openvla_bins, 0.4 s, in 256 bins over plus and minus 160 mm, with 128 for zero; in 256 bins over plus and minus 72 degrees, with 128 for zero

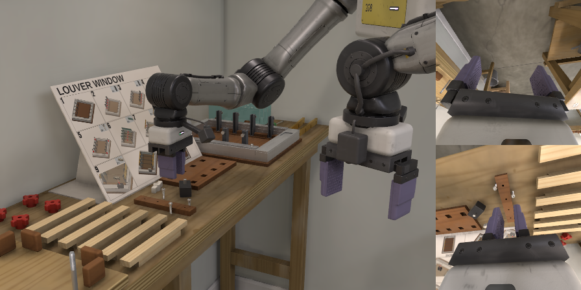R -99 54 1076, 1 96 28, -47 26 -85, 22. L 197 68 670, 0 96 28, 66 21 -72, 94. Base. Camera 453, 0 -96 -28

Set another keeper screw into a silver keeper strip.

124 159 130 128 128 129 51 128 128 128 128 128 128 255 128 128 128
